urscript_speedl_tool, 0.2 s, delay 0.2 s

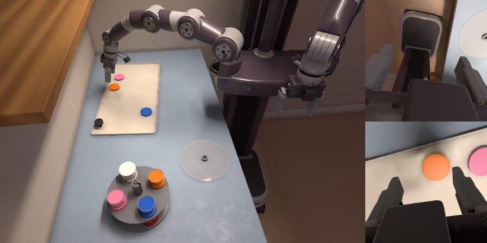R -388 753 1077, -23 97 0, 4 1 100, 74. L 355 529 564, 0 100 0, -100 0 0, 94. Base. Camera 853, 0 72 70, 100 0 0

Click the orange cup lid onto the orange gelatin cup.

speedl(in_tool([0.000, 0.001, 0.005, 0.00, 0.00, 0.00]), a=5) # right
rq_move(54) # right
speedl(in_tool([0.000, 0.000, 0.000, 0.00, 0.00, 0.00]), a=5) # left
rq_move(0) # left
set_base([0.000, 0.000, 0.00])
